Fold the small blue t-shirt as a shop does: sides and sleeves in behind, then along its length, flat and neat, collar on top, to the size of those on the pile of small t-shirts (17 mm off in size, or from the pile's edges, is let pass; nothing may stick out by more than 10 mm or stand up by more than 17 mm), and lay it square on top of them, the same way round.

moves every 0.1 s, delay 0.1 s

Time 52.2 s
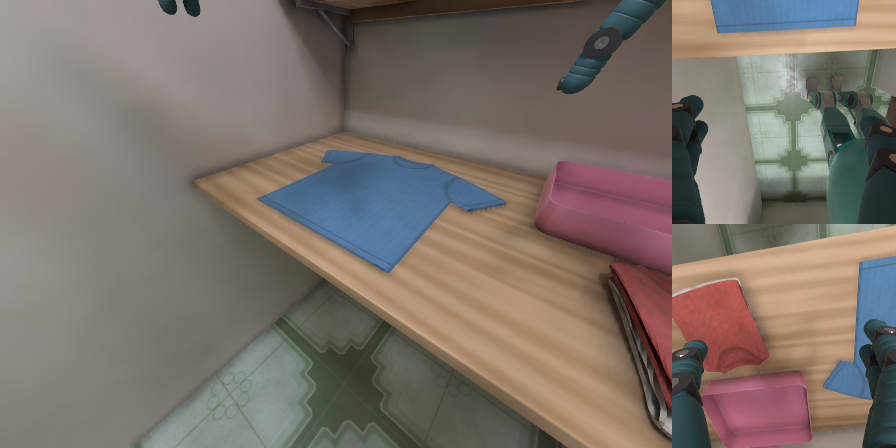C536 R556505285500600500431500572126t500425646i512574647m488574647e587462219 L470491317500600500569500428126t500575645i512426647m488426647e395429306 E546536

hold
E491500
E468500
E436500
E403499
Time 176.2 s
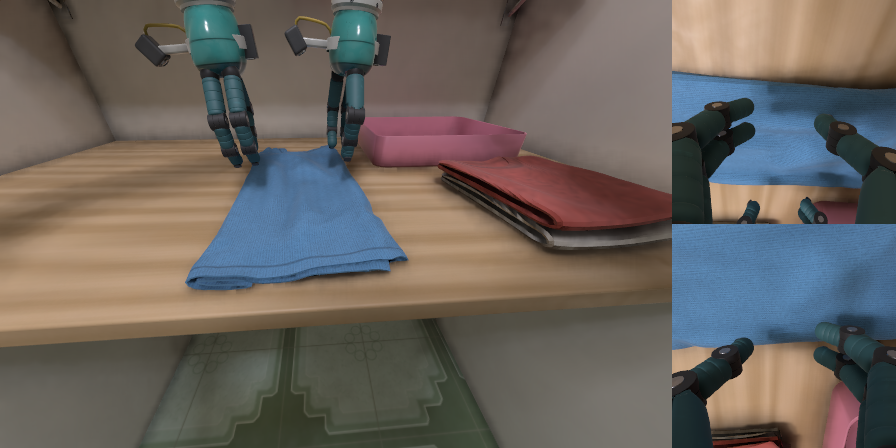C532 R504521340491600498484500599051t500465646i512534646m488533647e581469323 L469521335508600502484499599050t500534645i512467647m488467647e416463277 E476532

R487500501500496500500 L488500496499495500500 B500510477
R487500502500496500500 L488499496500495500500 B500510477
R487500502501495500500 L489500496500496500500 B500510477
R486500501500495500500 L488500496500496500500 B501511476
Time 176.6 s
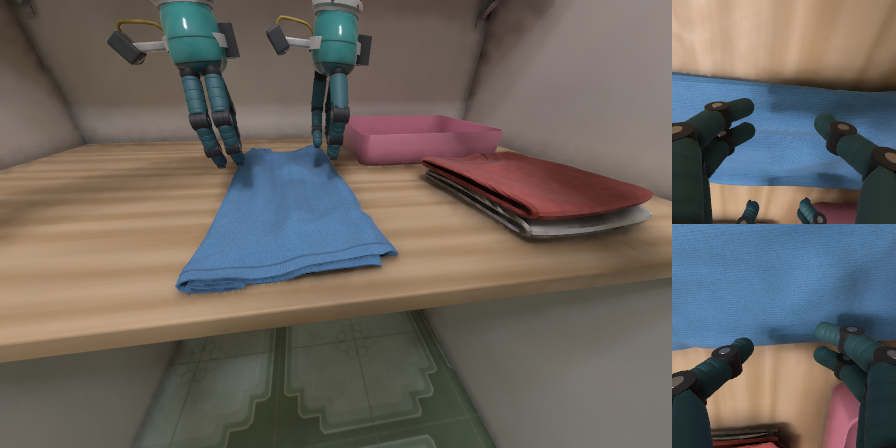C532 R497520340491600498477500597051t500465646i512534646m488533647e574470324 L462520332508600502477500597050t500534645i512467647m488467647e410461273 E476532

R486500501500495500500 L488500495500495500500 B501511476
R486500501500495501500 L487500495500495500500 B501511476
R486500500500495501500 L488500495500495500500 B500511475
R486500501500495500500 L488500495500495500500 B500511475
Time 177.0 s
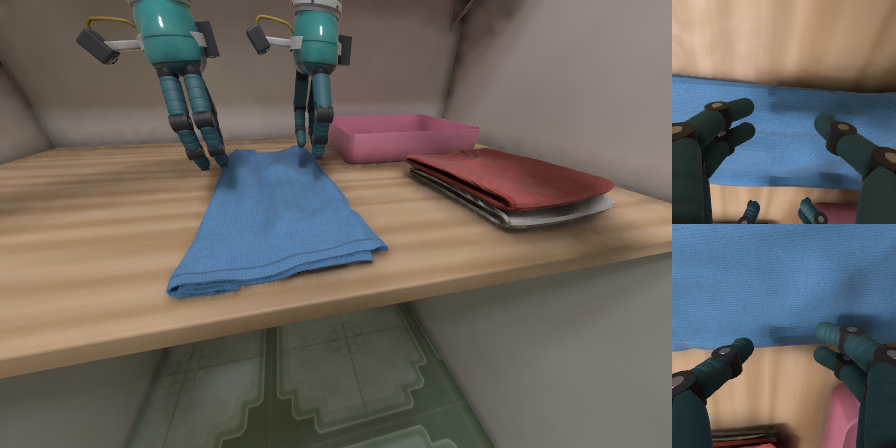C532 R491520341491600497470500595051t500465646i512534646m488533647e568470326 L457521330508600503470500595050t500534645i512467647m488467647e406461270 E476532

R485500500500495500500e485497502 L488500494500495500500 B501511475
R485500500500495500500 L488500494500495500500 B501511475
R485500500500495500500 L488500494500494500500 B500511475
R486500499501495500500 L488500493500495500500 B500511475
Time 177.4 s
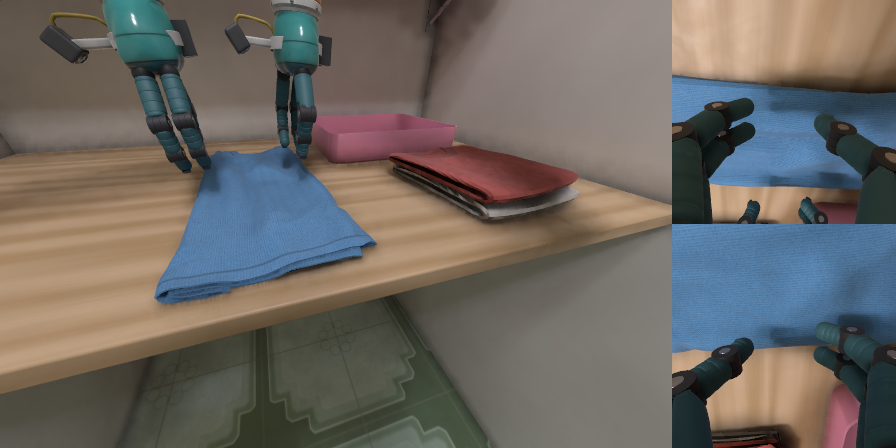C532 R483518340491600496463500593051t500465646i512534646m488533647e560467326 L450518327508600504463499593050t500534645i512467647m488467647e400458266 E476532

R486500498501495500500 L488500493500495500500 B501511475
R486500499500494500500 L489500493499495499500 B501511475
R486501500500495500500 L488501494499495499500 B501511475
R486500498500495500500 L489500493500495500500 B500511475
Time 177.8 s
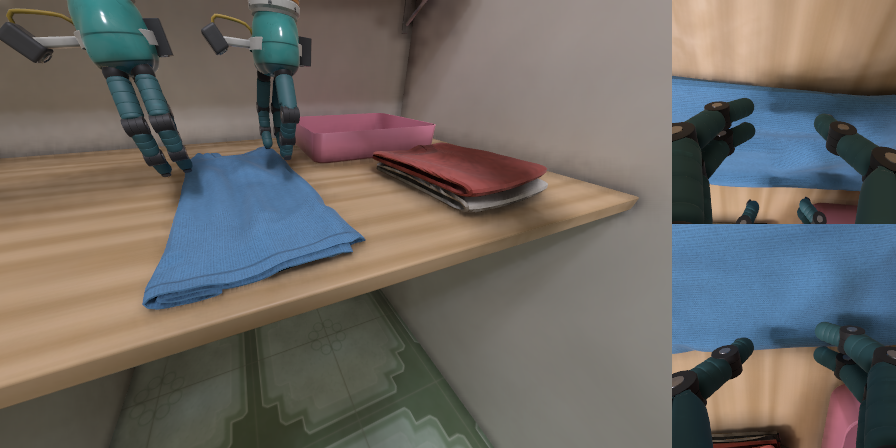C532 R475518344492600496455500589051t500465646i512534646m488533647e552468331 L443518328508600504455500589050t500534645i512467647m488467647e393458267 E476532

R486499497500495500500 L489500492500495500500 B500511475
R486499497500495500500 L489500491500495500500 B501511475
R486501497500495500500 L489500492500495500500 B501511475
R486501498500495500500 L489500493500495500500 B501511475
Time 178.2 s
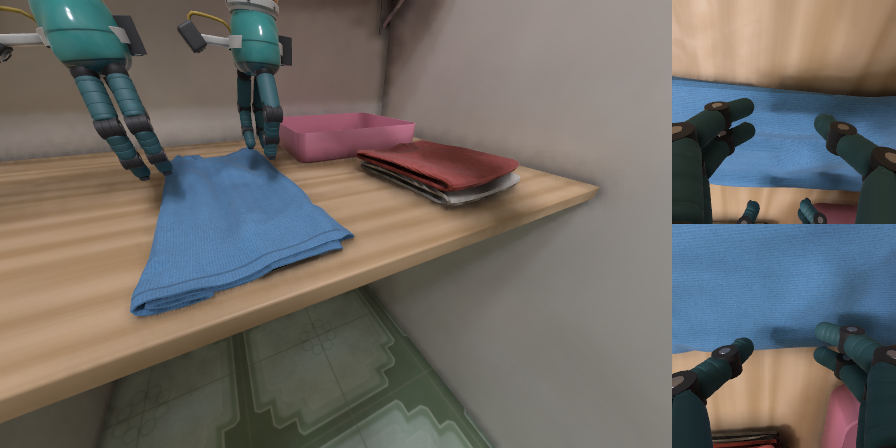C532 R468518343492600495448500586051t500465646i512534646m488533647e545468330 L438518324508600505449500586050t500534645i512467647m488467647e388458263 E476532

R486500496500495500500 L490500492500495500500 B500510475
R487499496500495500500 L491500491500495500500 B500510476
R487500496500495500500 L491500491500495500500 B500511476
R487500497500495500500 L490500492500495500500 B501511476
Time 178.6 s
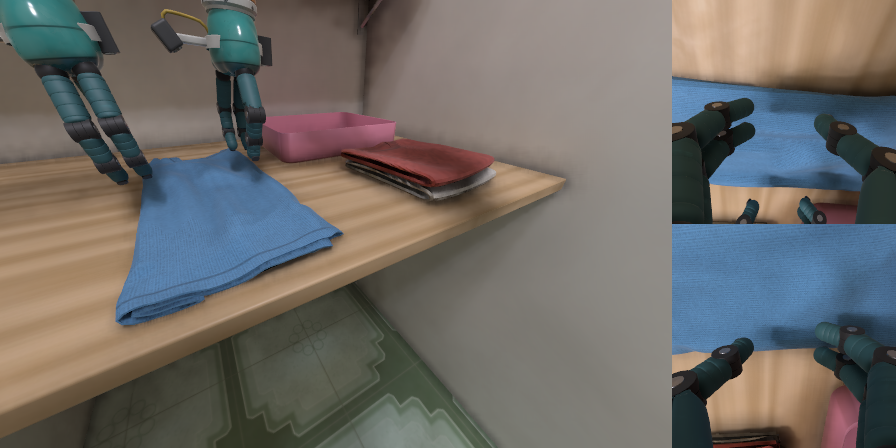C532 R467521338493600495442500581051t500465646i512534646m488533647e543471325 L438521317507600505442500581050t500534645i512467647m488467647e388460256 E476532

R487500496500495500500 L490501491499495500500 B501510477
R488500496500495501500 L492500492499495500500 B501510477
R488500496500496501500 L492499492500496500500 B500510478
R488500496500496500500 L492500491500496500500 B500510478
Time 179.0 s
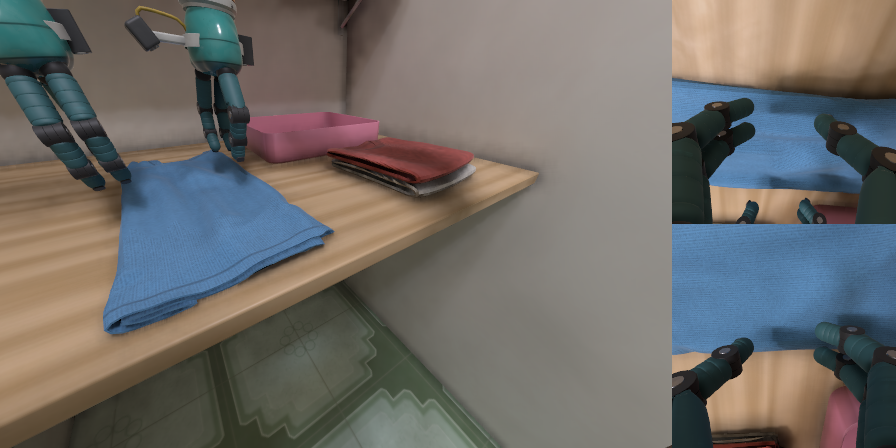C532 R462521337493600494436500577051t500465646i512534646m488533647e538471325 L434521314507600505436500577050t500534645i512467647m488467647e385460251 E476532

R488500495500496500500 L492500490500495500500 B500509478
R489500495500495500500 L493500492500495500500 B501509478
R489500496501496500500 L493500492500496500500 B501509479
R489500496501496500500 L493500492500496500500 B501509480
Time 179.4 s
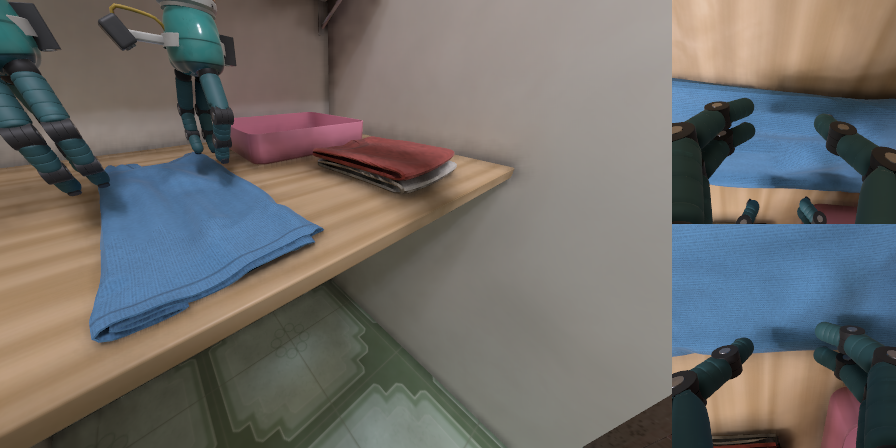C533 R454520335493600493431500573051t500465646i512534646m488533647e530470323 L429520310507600506431500572050t500534645i512467647m488467647e379459248 E476532

R489500495500496500500 L493500491500496500500 B500509480
R490500495500496500500 L494500492500496500500 B500509481
R491500495500496500500 L494500492500496500500 B500508481
R491500495500496500500 L494500493500496500500 B500508482
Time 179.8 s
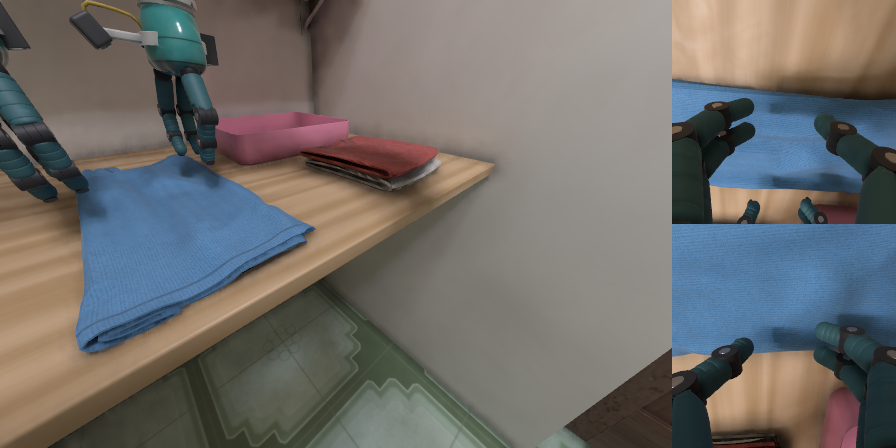C533 R449520332494600493427500568051t500465646i512534646m488533647e526470322 L426520306506600507427500568050t500534645i512467647m488467647e377459243 E476532

R491500495500496500500 L495500493500497500500 B501508482
R492500495500497500500 L495500492500497500500 B501508483
R492500495500497500500 L495500493500497500500 B500507484
R492500495500497500500e493496497 L495500493499497500500 B500507485
